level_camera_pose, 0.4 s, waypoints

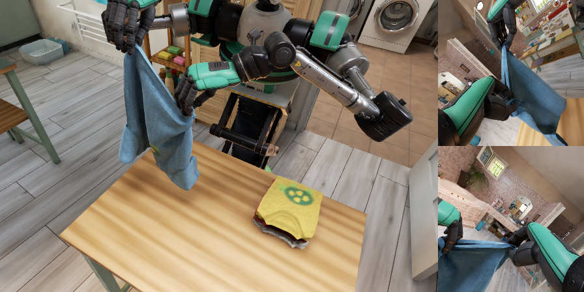R -167 261 547, -19 85 -50, -30 -53 -79, 0, tips 17 45 122, 22 57 126, 4 55 124, -12 50 122, -28 53 109. L -43 361 492, -38 93 -3, 92 38 9, 0, tips 16 -42 123, 21 -58 126, 4 -56 126, -12 -50 122, -28 -51 109. Base. Camera 745, 4 70 71, 100 -6 0
R458565387481585450470447421000t500500500i500500500m500500500r500500500l500500500 L489590373462593497592538509000t500500500i500500500m500500500r500500500l500500500 B500500500

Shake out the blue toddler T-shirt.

R458562387480584450468446422000t501516492i497485494m500495498 L486594375466594496593534513000t499503500i500501498m500497499r500491500l500491500
